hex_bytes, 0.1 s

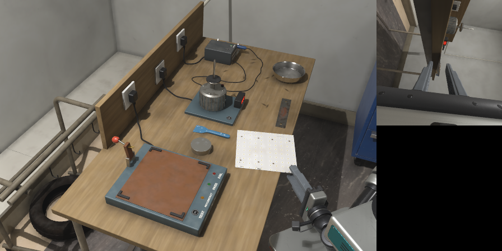R 371 965 882, -25 0 97, 0 -100 0, 35. Camera 966, 0 65 76, 100 -1 0

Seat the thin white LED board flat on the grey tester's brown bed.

7E480681F800880800BA2
